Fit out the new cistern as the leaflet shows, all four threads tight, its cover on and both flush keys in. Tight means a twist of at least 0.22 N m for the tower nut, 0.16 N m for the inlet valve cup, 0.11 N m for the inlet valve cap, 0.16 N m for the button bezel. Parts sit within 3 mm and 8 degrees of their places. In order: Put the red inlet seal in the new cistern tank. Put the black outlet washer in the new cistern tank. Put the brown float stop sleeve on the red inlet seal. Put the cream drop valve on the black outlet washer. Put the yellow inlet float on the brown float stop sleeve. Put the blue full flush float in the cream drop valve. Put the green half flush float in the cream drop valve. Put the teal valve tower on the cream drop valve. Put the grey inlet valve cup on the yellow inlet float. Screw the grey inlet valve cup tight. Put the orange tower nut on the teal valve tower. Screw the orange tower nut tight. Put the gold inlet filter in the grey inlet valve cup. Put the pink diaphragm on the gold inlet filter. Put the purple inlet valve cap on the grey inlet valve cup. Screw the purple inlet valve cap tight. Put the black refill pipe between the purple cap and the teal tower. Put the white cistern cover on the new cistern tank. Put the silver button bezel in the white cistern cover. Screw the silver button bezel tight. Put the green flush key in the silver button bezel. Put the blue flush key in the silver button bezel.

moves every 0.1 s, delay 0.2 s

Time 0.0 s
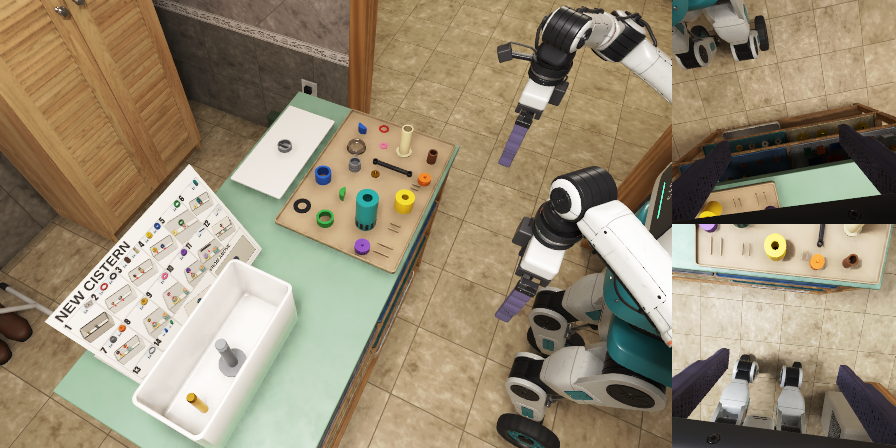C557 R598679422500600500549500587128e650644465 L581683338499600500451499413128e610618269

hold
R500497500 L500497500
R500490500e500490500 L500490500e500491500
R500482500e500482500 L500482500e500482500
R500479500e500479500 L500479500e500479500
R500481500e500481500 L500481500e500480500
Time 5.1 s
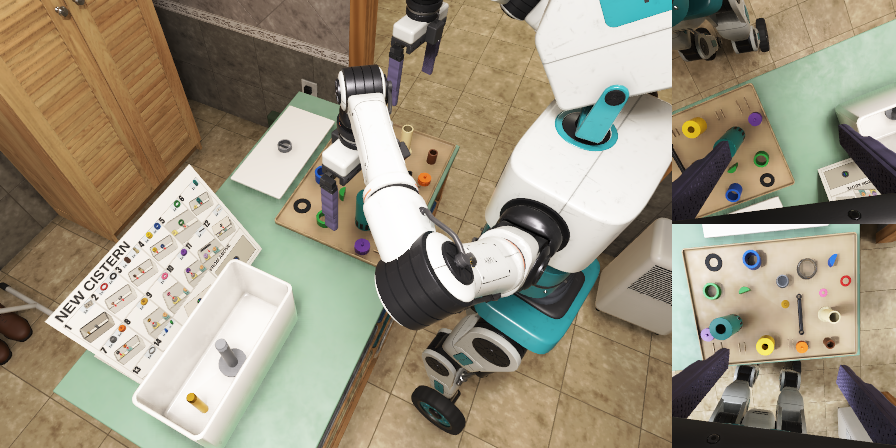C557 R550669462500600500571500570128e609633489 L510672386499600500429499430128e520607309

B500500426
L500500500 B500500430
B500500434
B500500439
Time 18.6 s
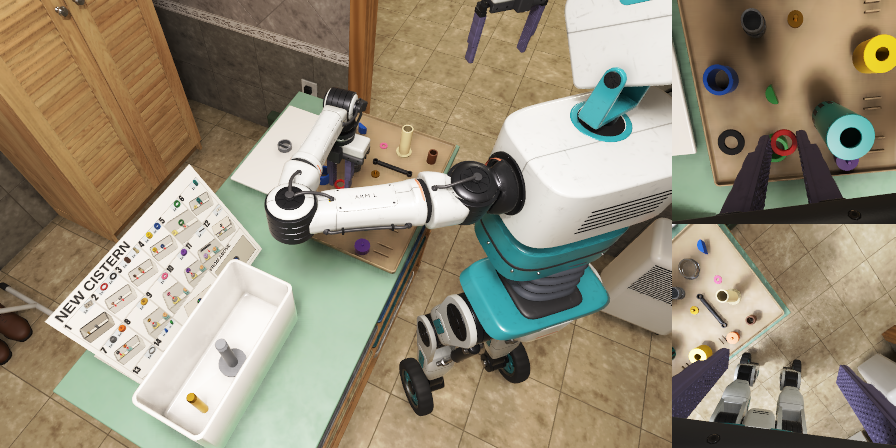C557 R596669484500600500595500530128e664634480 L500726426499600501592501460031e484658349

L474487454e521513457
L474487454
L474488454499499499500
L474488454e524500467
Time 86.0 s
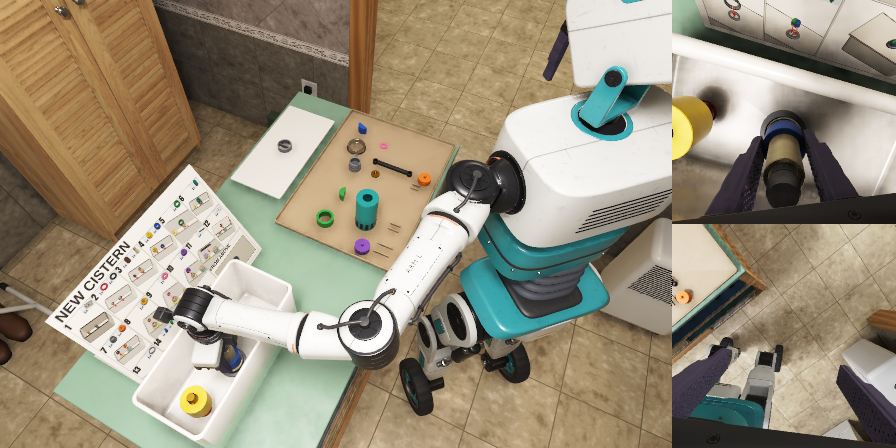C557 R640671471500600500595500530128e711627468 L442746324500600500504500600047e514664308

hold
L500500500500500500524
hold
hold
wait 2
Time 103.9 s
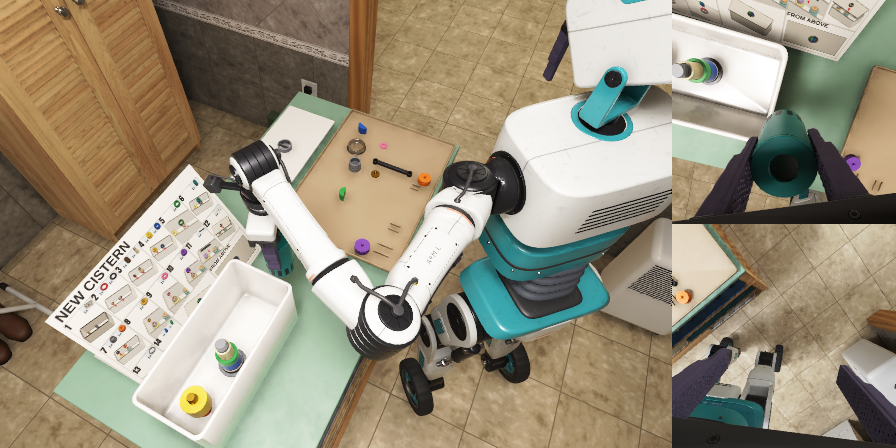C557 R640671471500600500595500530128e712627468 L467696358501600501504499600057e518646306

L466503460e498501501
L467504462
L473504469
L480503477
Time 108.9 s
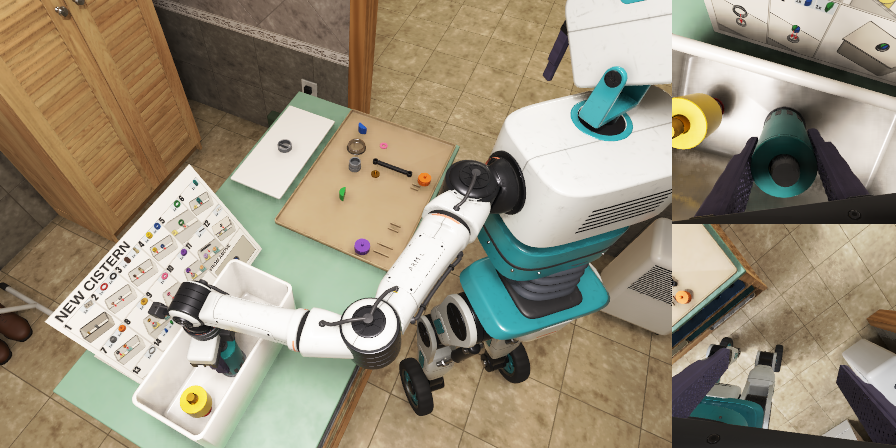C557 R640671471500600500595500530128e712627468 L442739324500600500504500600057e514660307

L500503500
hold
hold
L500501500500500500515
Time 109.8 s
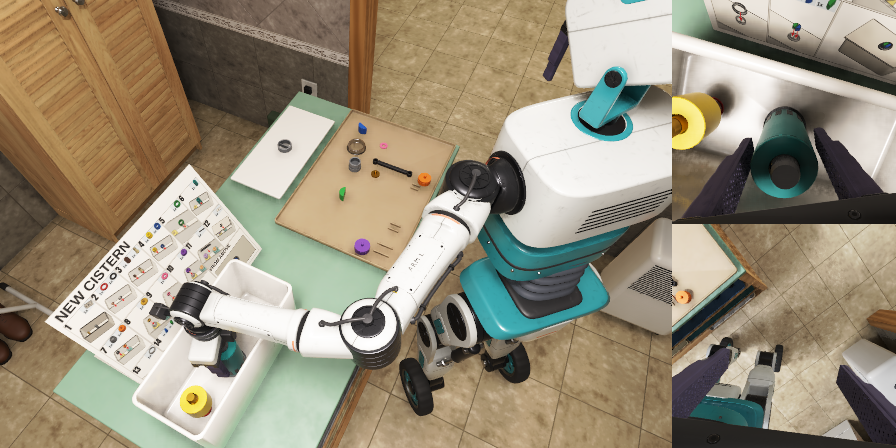C557 R640671471500600500595500530128e712627468 L442740324500600500504500600070e514661307

L500473500
L501461502e503490497
L504454507
L509459519
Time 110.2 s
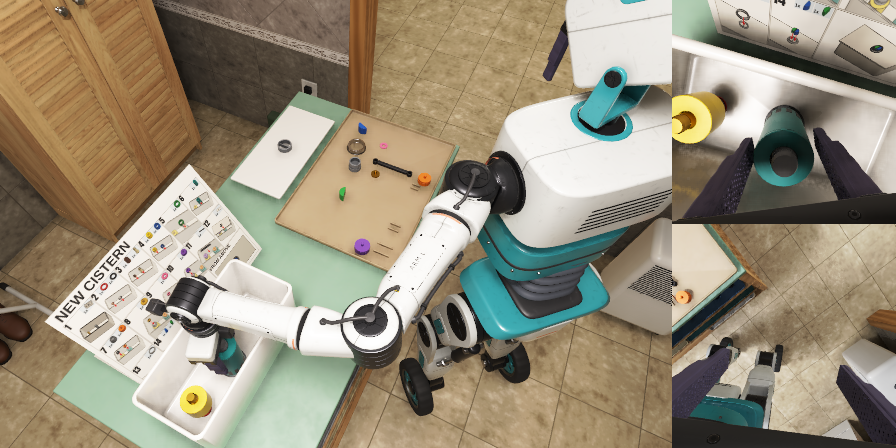C557 R640671471500600500595500530128e712626468 L442732324500600500504500600070e515657306

L516468532
L520476541
L521483544e499498501
L522488546
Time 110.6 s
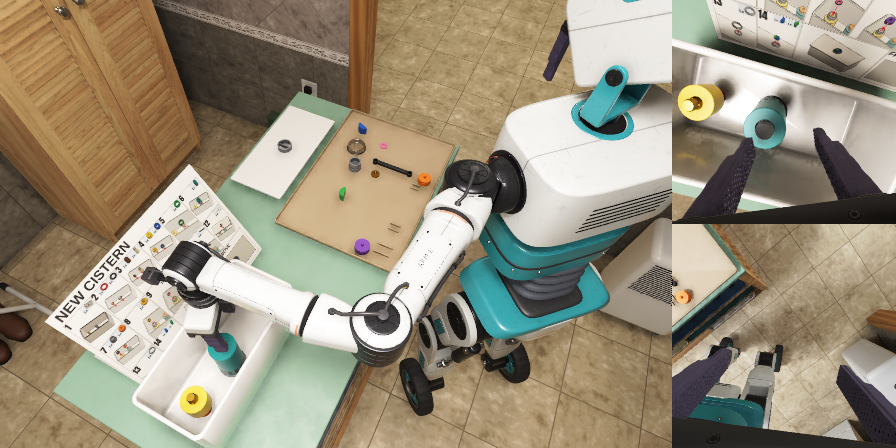C557 R640671471500600500595500530128e712626468 L447715334500600500504500600070e517651306

L523492547
L524496547
L523499547e487502509
L523501547e485503511
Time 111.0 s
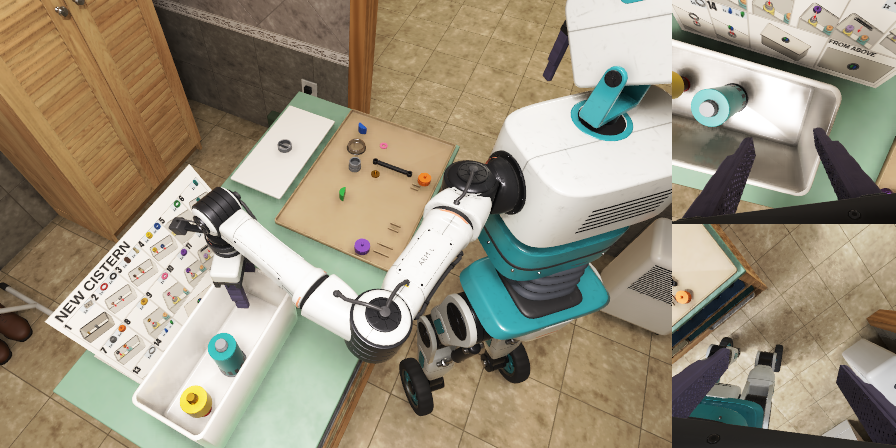C557 R640671471500600500595500530128e712627468 L457710355499600499504501600070e514650308

L523503547e482502515
L523506546
L523509546
L523512545
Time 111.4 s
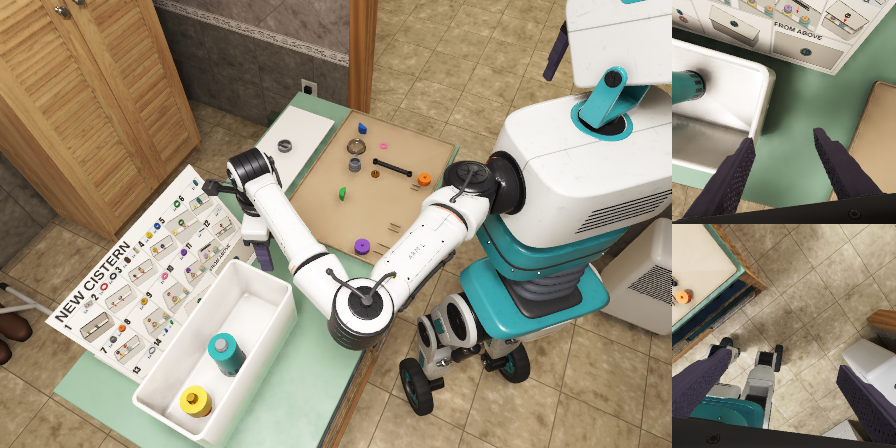C557 R640671471500600500595500530128e711627468 L467710376499600499504501600070e506651314

L522513545
L522514545
L522514545
L522513545
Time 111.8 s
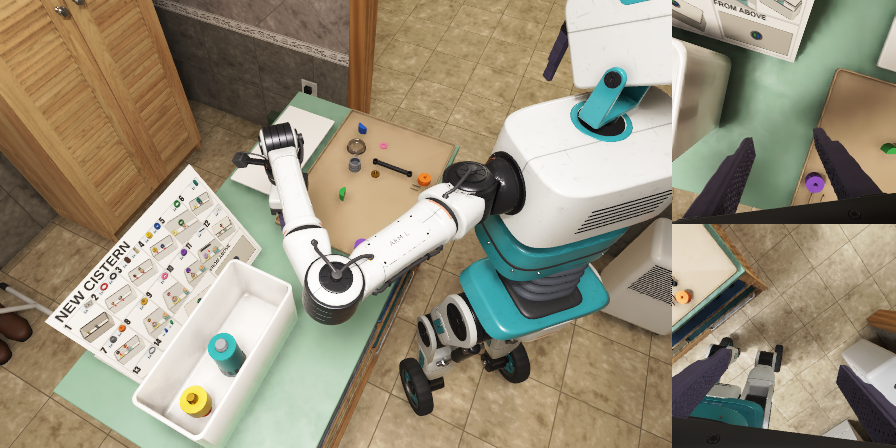C557 R640671471500600500595500530128e711627468 L477716396500600499504501600070e496652326

L522513545
L522513545501499500500
L522513545
L522513545500500500500
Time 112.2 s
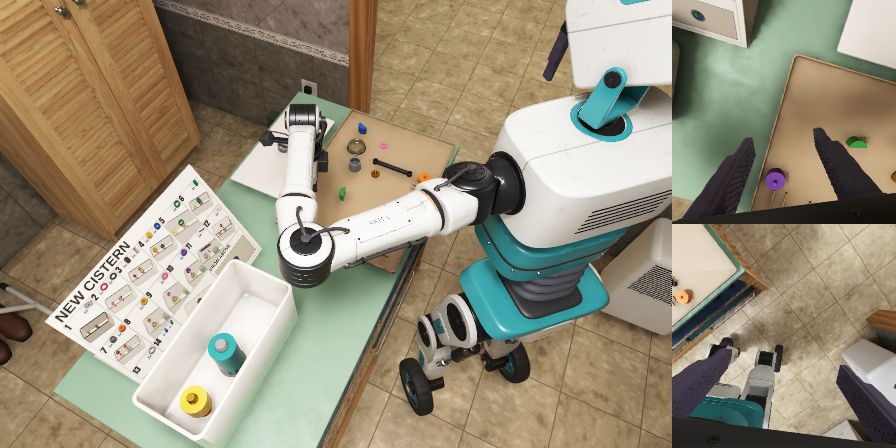C557 R640671471500600500595500530128e711627468 L487722416500600500503500600070e486656344

L522514545
L522514545e494510549
L522513544e498507547
L522513545
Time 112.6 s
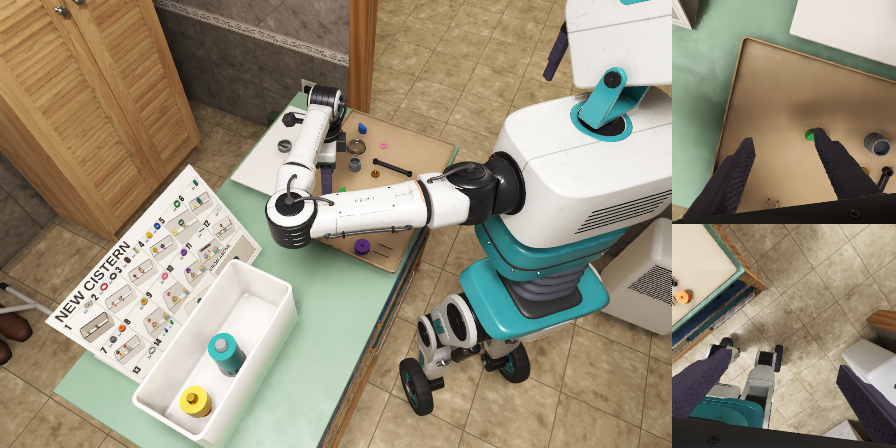C557 R640671471500600500595500530128e711627468 L497728437500600499503501600070e481661367

L522514545
L521513545
L521513542
L517511534
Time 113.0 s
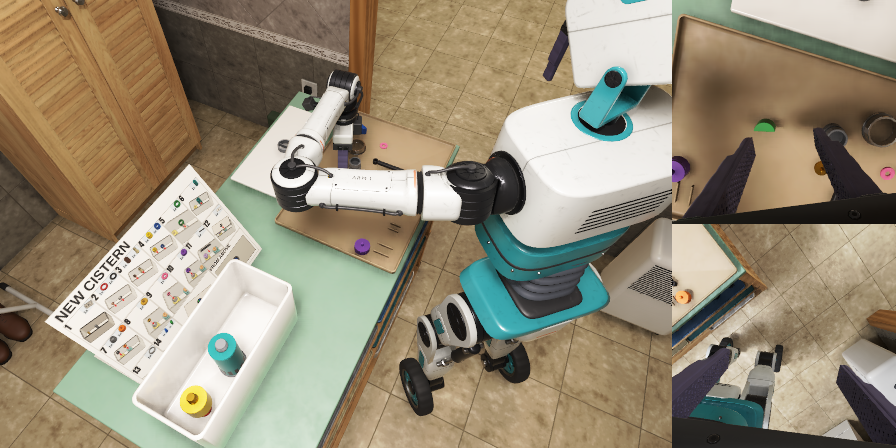C557 R640671471500600500595500530128e712627468 L507734457500600499503501600070e484666389

L512507525
L506503513
L502501504
hold
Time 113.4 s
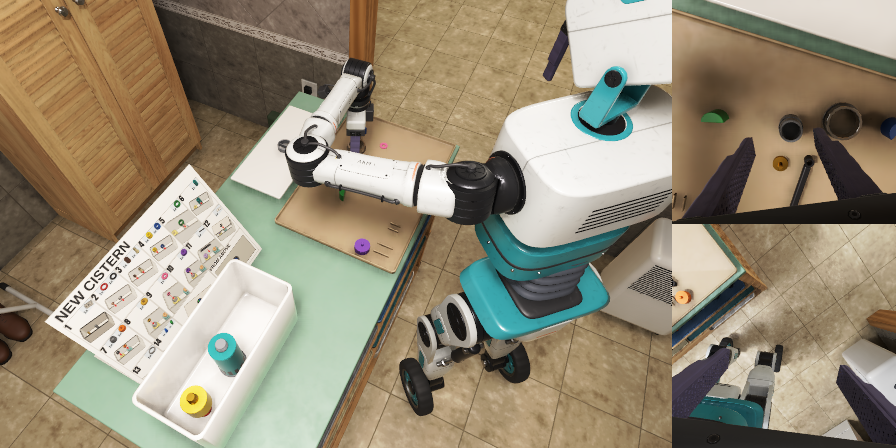C557 R640671471500600500595500530128e712627468 L514738471500600499503501600070e488669401

hold
L500500500500500500490
hold
hold
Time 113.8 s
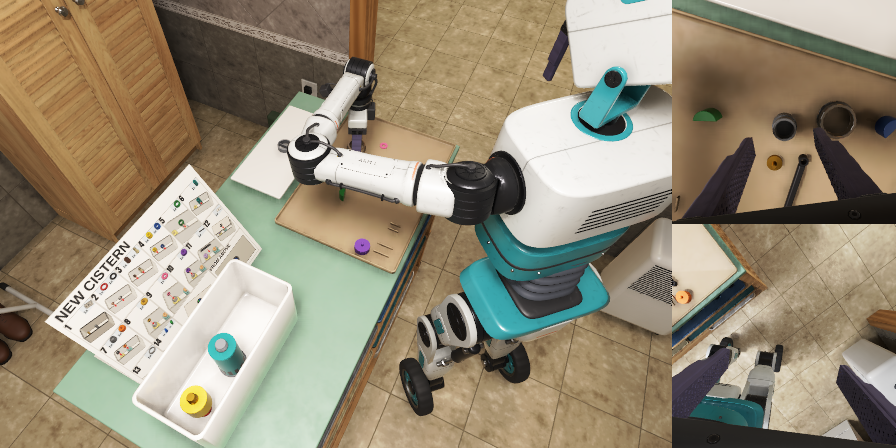C557 R640671471500600500595500530128e712627468 L514738471500600500503500600070e488669401

hold
hold
hold
L499502500
L499510500
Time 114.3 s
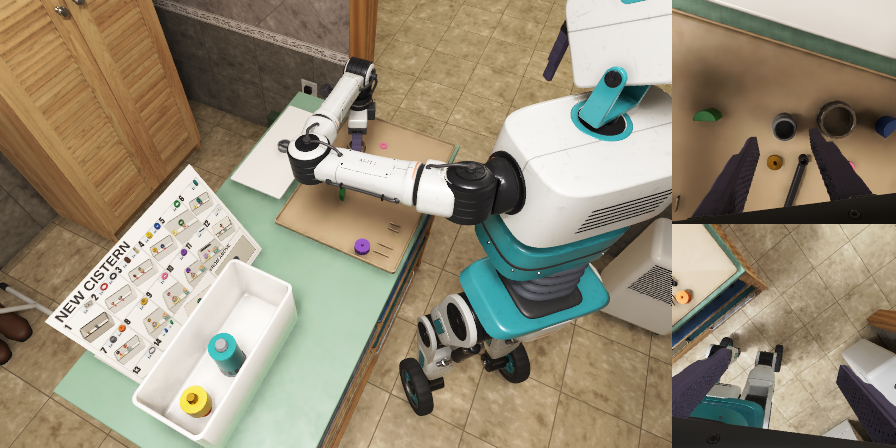C557 R640671471500600500595500530128e712627468 L514738471500600500503500600060e488669401

L499519501
L500525501
L500527501501500500500
L499524500
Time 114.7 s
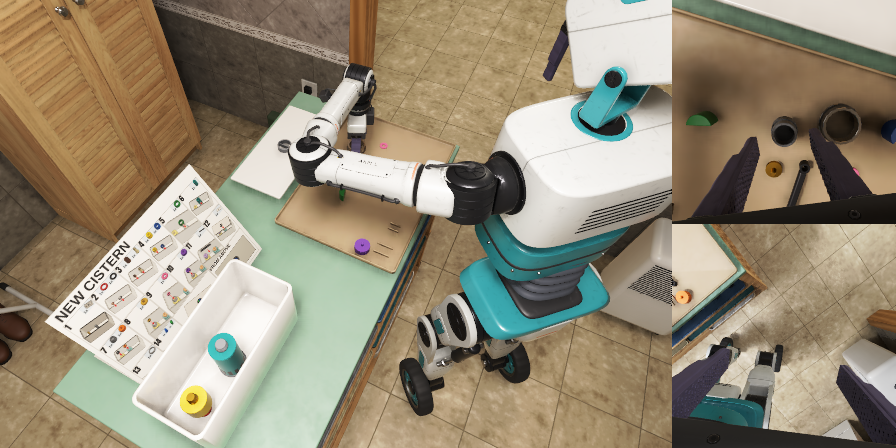C557 R640671471500600500595500530128e712627468 L514746471500600499503501600060e489672401

L500518499
L500513500
L500510500
L500506500
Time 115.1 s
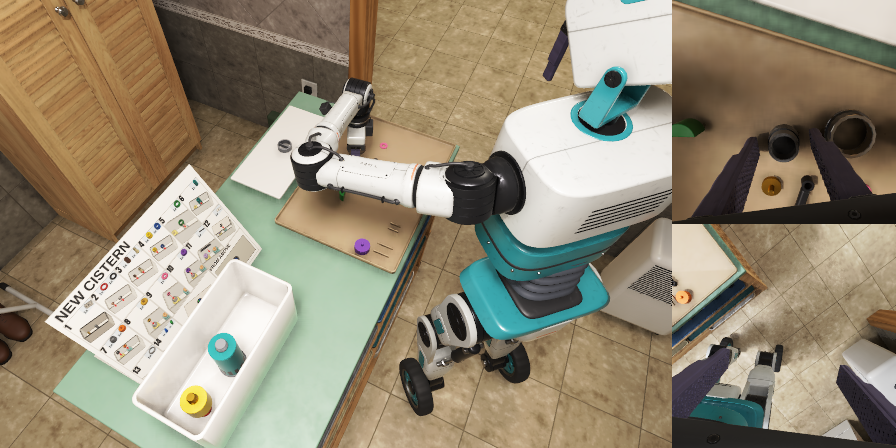C557 R640671471500600500595500530128e712627468 L514754471500600500503500600060e490675401

hold
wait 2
L500499500500500500460
L500499500500500500460
L500500500500500500460
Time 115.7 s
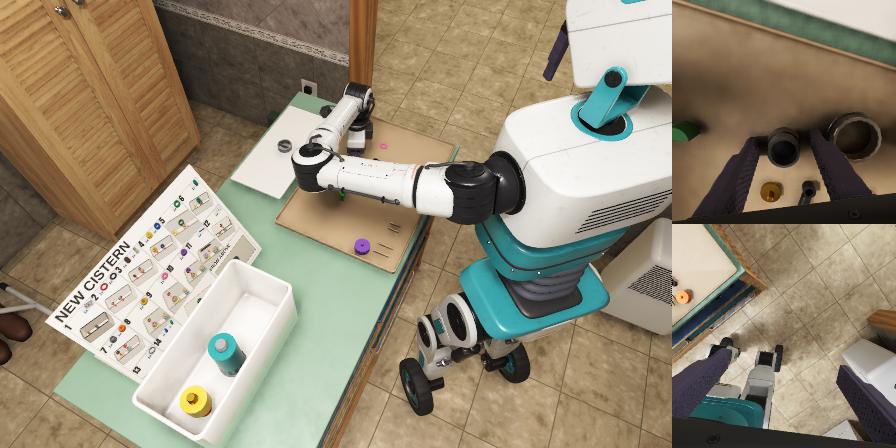C557 R640671471500600500595500530128e712627468 L514756471500600500503500600060e490676401

L500500500500500500460
L500500500500500500490
L500500500500500500490
L499494499500499500490
L498484496500498500500
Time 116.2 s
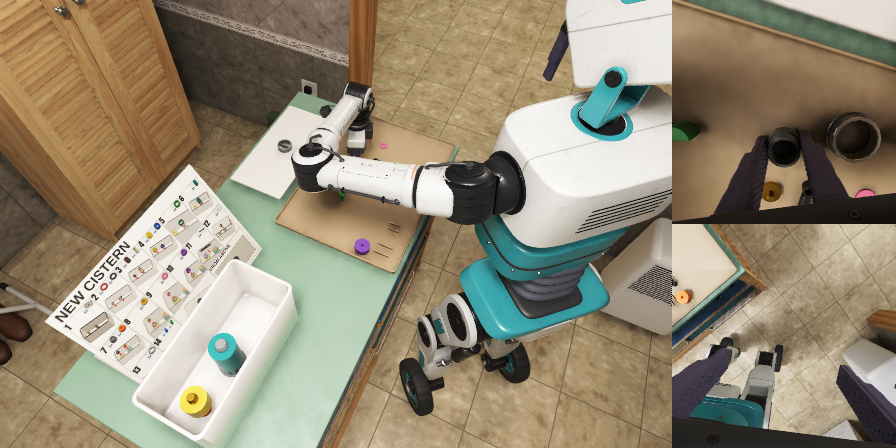C557 R640671471500600500595500530128e712627468 L514756471500600500503500600037e490676401

L493476487500494500500
L486475473500487500500
L481477463499482500500
L479480458499480500500
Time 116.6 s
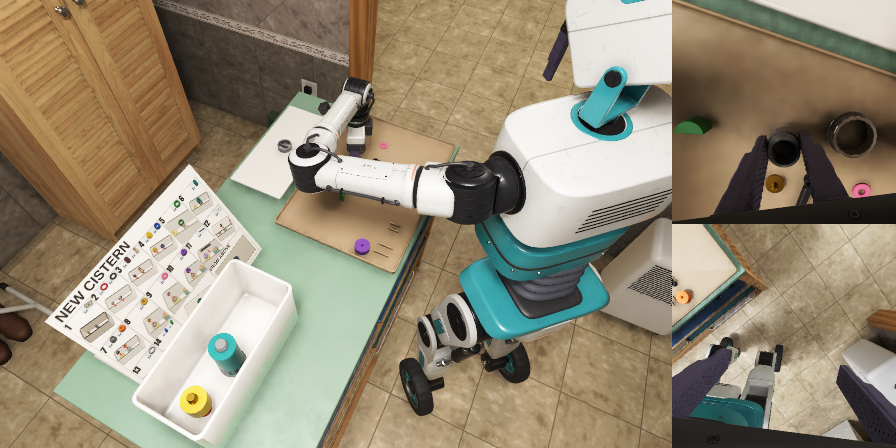C557 R640671471500600500595500530128e712627468 L511748467500600501495499600037e486671394

L478483456499480499500
L478484456499480499500
L478484457499479500500
L478483457499479500500
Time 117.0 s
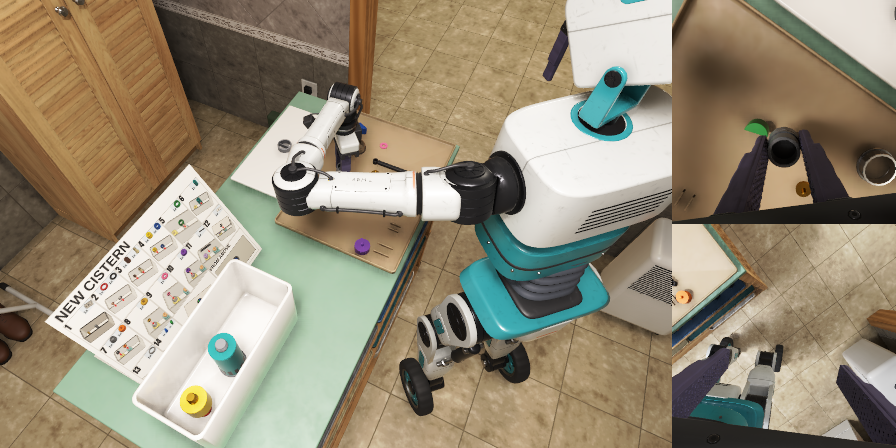C557 R640671471500600500595500530128e712627468 L501738446500600501462499592037e482665373

L478484456499479499500
L478484457499479499500
L478483457499480500500
L478483457499480500500
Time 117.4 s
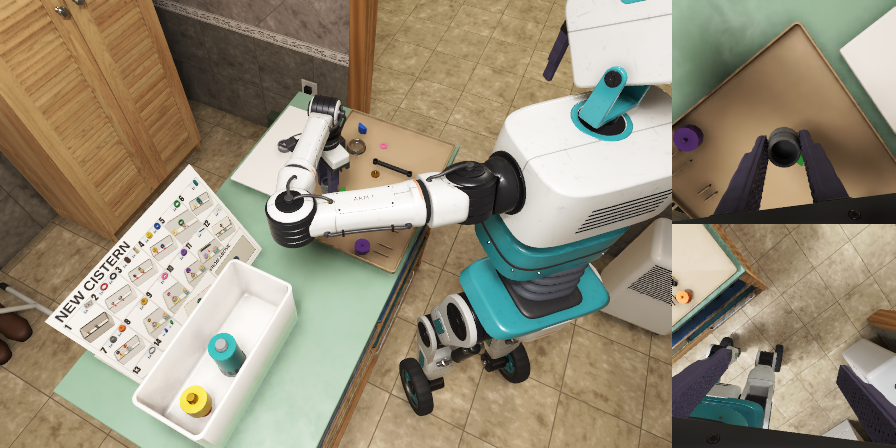C557 R640671471500600500595500530128e712627468 L492732429500600501437499577037e484658351

L478484457500479500500e518489457
L477484457500479500500e520492461
L478484457499480500500e521493464
L478483456499480500500
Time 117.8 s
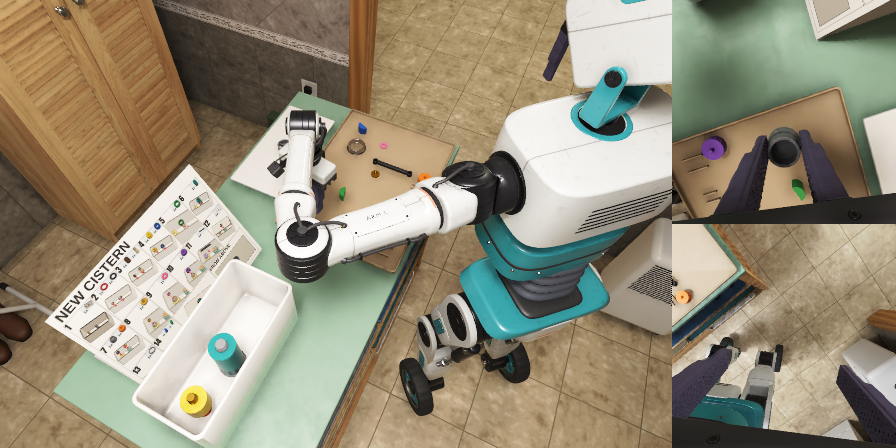C557 R640671471500600500595500530128e712627468 L482724409500600501415499553037e492652332

L478483456499479500500
L477483457499479500500
L477484457499480500500
L477485457500480500500e519496482
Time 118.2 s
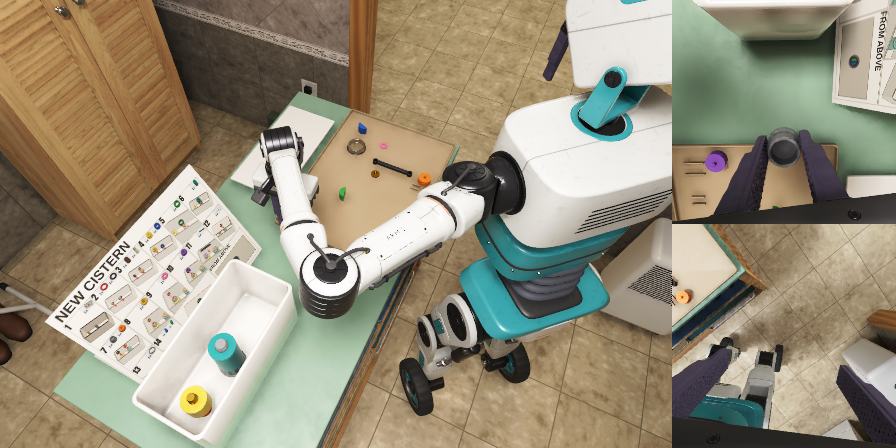C557 R640671471500600500595500530128e712627468 L472717389500600501403500524037e502648318

L477486456500479500500e518498484
L477490455499479500500e515499487
L477495455499479500500
L476499455499478501500
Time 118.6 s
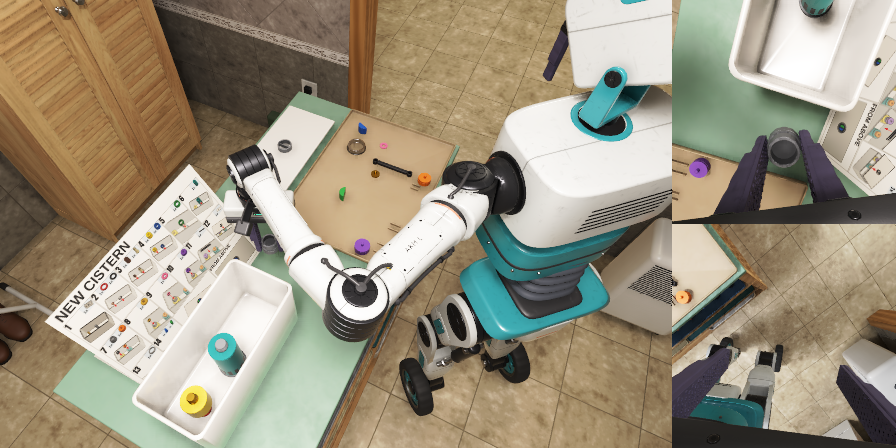C557 R640671471500600500595500530128e712627468 L462710370500600501400500492037e510647311

L476501454499478501500
L476502454499478501500
L476503454499478500500e503502498
L476503455500479500500e499505500
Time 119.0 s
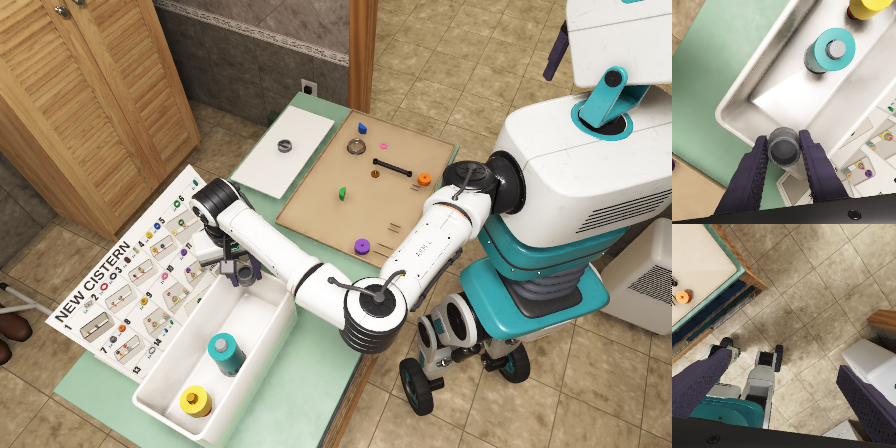C557 R640671471500600500595500530128e712627468 L450710347500600501411500455037e515646308

L476503455499479501500
L476504454499478501500
L476503454499478501500
L476503455499479501500
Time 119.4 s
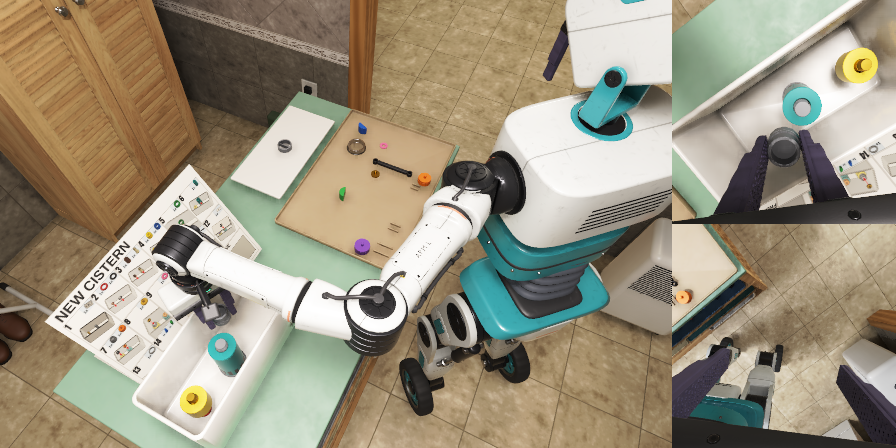C557 R640671471500600500595500530128e712627468 L441711329500600501428501431037e513647309

L479503461499482500500
L483502470499486500500
L489501481498491501500
L495501492498496501500
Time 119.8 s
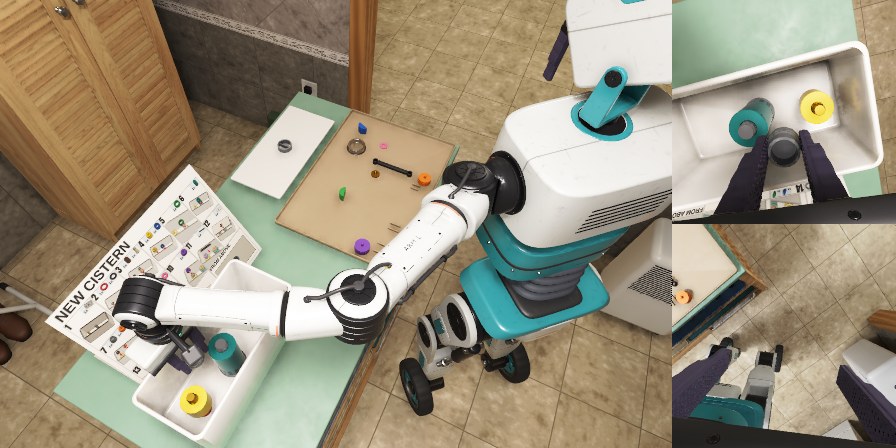C557 R640671471500600500595500530128e712627468 L431713309501600502454502411037e505648315

hold
hold
hold
L500510493
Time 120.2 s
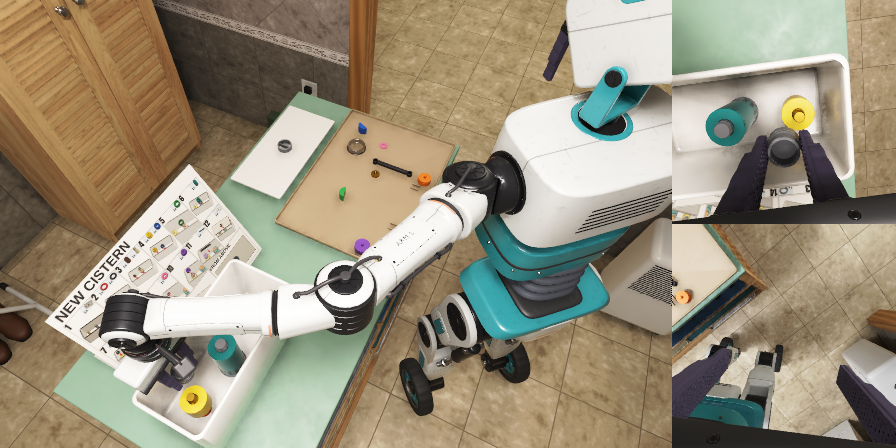C557 R640671471500600500595500530128e712627468 L430713307500600500457500410037e504648316

L500520486
L500526485
L500526486
L500520492
